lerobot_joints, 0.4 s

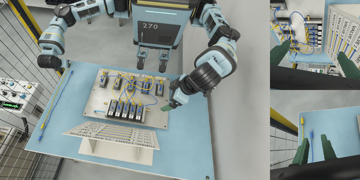R joints 95 67 -89 73 87 -115 -2, 373 -561 151, -59 -9 -81, -14 99 0, 28. L joints 116 10 -81 40 109 -96 -70, 619 74 342, -9 -37 -93, 97 -25 1, 110. Torso joints 475. Base. Camera 943 -26 911, -51 -7 -86, -15 99 1
{"right_j1.pos": 95.5, "right_j2.pos": 66.8, "right_j3.pos": -89.4, "right_j4.pos": 72.9, "right_j5.pos": 87.1, "right_j6.pos": -115.3, "right_j7.pos": -2.2, "right_grip.pos": 26, "left_j1.pos": 116.0, "left_j2.pos": 9.9, "left_j3.pos": -81.3, "left_j4.pos": 40.5, "left_j5.pos": 109.1, "left_j6.pos": -95.7, "left_j7.pos": -70.2, "left_grip.pos": 100, "t1.pos": 475.2, "forward.pos": 0.0, "left.pos": 0.0, "turn_left.pos": 0.0}

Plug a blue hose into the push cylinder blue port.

{"right_j1.pos": 86.6, "right_j2.pos": 59.2, "right_j3.pos": -91.9, "right_j4.pos": 51.3, "right_j5.pos": 86.4, "right_j6.pos": -112.6, "right_j7.pos": -9.0, "right_grip.pos": 26, "left_j1.pos": 116.0, "left_j2.pos": 9.9, "left_j3.pos": -81.3, "left_j4.pos": 40.6, "left_j5.pos": 109.2, "left_j6.pos": -95.7, "left_j7.pos": -70.2, "left_grip.pos": 100, "t1.pos": 475.2, "forward.pos": 0.0, "left.pos": -0.1, "turn_left.pos": 0.0}
